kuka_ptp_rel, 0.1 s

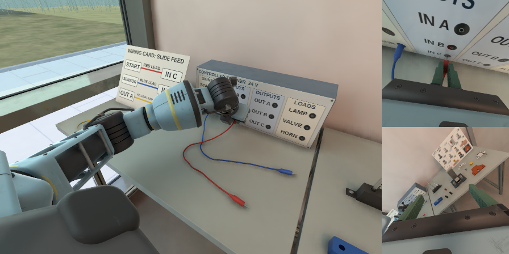R joints 131 121 -13 132 -52 90 56, 191 -402 412, 91 4 -42, -15 -89 -42, 110. L joints 93 44 -53 86 -139 73 44, 712 343 43, 66 10 -75, 17 -99 1, 11. Torso joints 357. Base. Head 45 36. Camera 193 62 424, 57 57 -59, 70 -71 0

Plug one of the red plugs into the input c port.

R: PTP_REL {A1 -0.06, A2 -0.01, A3 0.06, A4 0.01, A5 0.00, A6 -0.02, A7 0.03}
L: PTP_REL {A1 0.14, A2 -0.26, A3 -0.02, A4 -0.56, A5 0.01, A6 -0.18, A7 -0.25}
L: GRIP(0.0)
